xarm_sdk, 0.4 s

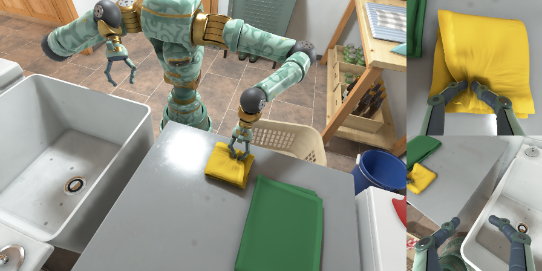R 361 -7 1031, 55 39 -74, 57 -82 -1, 34, tips 0 -23 96, 0 22 97. L 375 339 870, 47 -2 -88, -5 -100 0, 1, tips 0 1 96, 0 -12 96. Camera 744 366 1405, -59 -21 -78, -35 94 2
right.set_servo_cartesian([361.3, -6.6, 1030.5, -179.5, -42.1, 34.7])
right.set_gripper_position(348)
right.move_thumb(0.0, -22.6, 96.3)
right.move_index(0.0, 22.3, 96.7)
left.set_servo_cartesian([375.0, 339.4, 870.4, 180.0, -28.0, -2.9])
left.set_gripper_position(13)
left.move_thumb(0.0, 0.5, 95.5)
left.move_index(0.0, -11.6, 96.5)

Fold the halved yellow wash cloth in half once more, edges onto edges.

right.set_gripper_position(350)
right.move_index(0.0, 22.8, 96.9)
left.set_servo_cartesian([367.8, 333.6, 870.2, 179.9, -27.9, -2.8])
left.set_gripper_position(0)
left.move_thumb(0.0, -8.8, 90.0)
left.move_index(0.0, 5.6, 88.9)
